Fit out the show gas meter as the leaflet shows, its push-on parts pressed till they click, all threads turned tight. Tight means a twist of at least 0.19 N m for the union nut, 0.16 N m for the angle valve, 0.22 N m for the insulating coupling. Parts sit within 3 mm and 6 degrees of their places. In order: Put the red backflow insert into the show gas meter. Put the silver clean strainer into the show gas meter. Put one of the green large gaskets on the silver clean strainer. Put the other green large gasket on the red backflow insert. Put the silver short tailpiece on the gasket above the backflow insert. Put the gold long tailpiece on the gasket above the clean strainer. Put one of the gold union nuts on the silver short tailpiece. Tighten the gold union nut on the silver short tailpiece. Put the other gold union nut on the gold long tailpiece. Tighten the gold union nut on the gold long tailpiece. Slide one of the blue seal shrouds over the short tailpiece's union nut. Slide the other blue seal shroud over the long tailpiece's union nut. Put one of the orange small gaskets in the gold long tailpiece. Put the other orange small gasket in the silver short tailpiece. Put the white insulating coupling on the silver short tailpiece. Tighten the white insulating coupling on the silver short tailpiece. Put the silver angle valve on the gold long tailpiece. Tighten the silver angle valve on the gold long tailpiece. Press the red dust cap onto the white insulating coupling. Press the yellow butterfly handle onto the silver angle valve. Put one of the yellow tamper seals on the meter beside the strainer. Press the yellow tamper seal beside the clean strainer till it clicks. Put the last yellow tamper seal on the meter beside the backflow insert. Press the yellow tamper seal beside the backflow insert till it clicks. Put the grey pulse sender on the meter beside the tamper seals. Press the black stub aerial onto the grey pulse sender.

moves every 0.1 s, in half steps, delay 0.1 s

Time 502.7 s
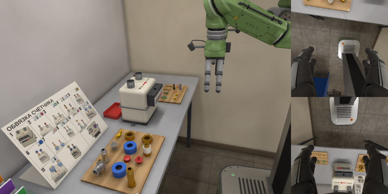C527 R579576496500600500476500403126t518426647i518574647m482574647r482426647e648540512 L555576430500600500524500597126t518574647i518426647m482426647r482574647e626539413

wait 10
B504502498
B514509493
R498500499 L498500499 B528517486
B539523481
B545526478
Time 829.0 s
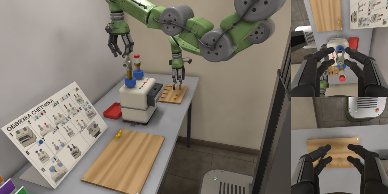C527 R543633564509600498464501407042t518471647i518529646m482528646r482471646e596574516 L466566490499600500410500544026t519521647i518479646m482479646r482521646e526525448

L476586432
L479590437500496500500
L482594445
L484596450498496501500
L486600456
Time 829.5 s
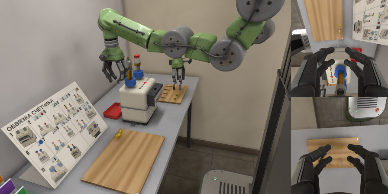C527 R543633564510600498464501407042t518471647i518529646m482528646r482471646e596574516 L460590473500600500409500541026t519521647i518479646m482479646r482521646e526541438

L488602461500496500500
L491604467
L492604471501496502500
L495604476
L495606483501496502500
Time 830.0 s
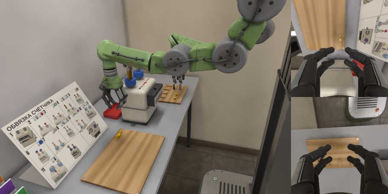C527 R543633564510600498464502407042t518471647i518529646m482528646r482471646e596574516 L456619464501600499407501538026t519521647i518479646m482479646r482521646e526556433

L497602486
L499592492
L500576496
L502554499
L502530499
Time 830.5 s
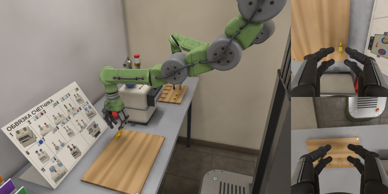C527 R543633564510600498464502407042t518471647i518529646m482528646r482471646e596574516 L455644461501600499407502537026t519521647i518479646m482479646r482521646e524564432

L502512499
L502502499
hold
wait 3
L503498501
hold
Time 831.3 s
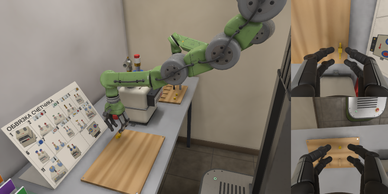C527 R543633564510600498464502407042t518471647i518529646m482528646r482471646e596574516 L455647462500600500407501537026t519521647i518479646m482479646r482521646e524564433

hold
hold
L502514499501498502500t500495500i500505500m500504500r500496500
L499530498
L499532498t500497499i500503499m500503499r500497499
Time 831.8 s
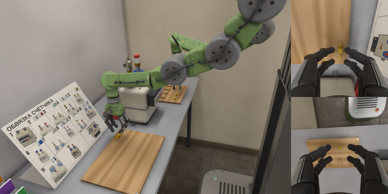C527 R543633564510600498464502407042t518471647i518529646m482528646r482471646e596574516 L455649462500600500407500536022t519519647i518481646m482481646r482519646e524565433

L497524499t500489495i500515494m500515494r500484494
L502518499t500497499i500503499m500503499r500497499
L502512499t500492498i500510497m500510497r500490497
L504508498t500504502i500494503m500493503r500507503
L502506499t500499502m500494503
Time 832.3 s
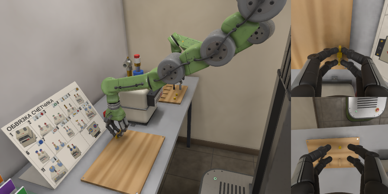C527 R543633564510600498464502407042t518471647i518529646m482528646r482471646e596574516 L455655462500600500407500536004t519510645i518491644m482490644r482510644e522564434

Lt500497499i500505499m500505499r500494499
Lt500484493i500523489m500524489r500476489
Lt500476486i500536478m500537478r500463478
Lt500499500i500501500m500500501r500500501
Lt500490496i500514494m500513494r500486494
